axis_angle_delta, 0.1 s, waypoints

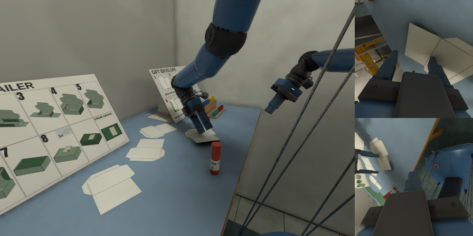R 334 -57 111, 11 54 -84, -17 -82 -55, 0. L 372 210 47, -56 -31 -77, 81 1 -59, 70. Base. Camera -184 464 321, 91 -23 -35, -25 -97 -2

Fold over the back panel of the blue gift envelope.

right position: 0.0 0.0 -0.2; rotation: -0.80 0.34 0.50 0.9; gripper: 0.1
left position: -0.2 0.0 0.0; rotation: -0.08 -1.00 0.01 1.0; gripper: 7.6
base: 0.0 0.0 0.0
